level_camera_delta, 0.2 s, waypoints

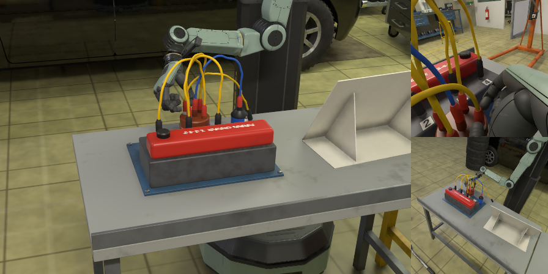R -51 718 1566, 47 77 -43, -67 0 -74, 12, tips 23 34 129, 23 79 130, 8 52 89, -13 48 79. Base. Camera 843, 1 46 89, 100 -2 0

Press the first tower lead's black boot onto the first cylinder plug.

R497491502499500500499t500500500i500500500m500500500r500500500 B500500500
